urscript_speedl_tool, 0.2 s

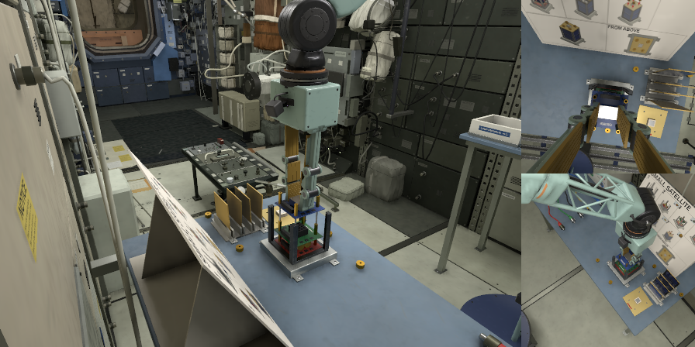R 81 349 654, 0 100 0, -50 0 87, 39. Camera 1327, -1 42 91, 100 1 0

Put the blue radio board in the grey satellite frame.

speedl(in_tool([0.000, 0.000, 0.069, 0.00, 0.00, 0.00]), a=5)
rq_move(214)
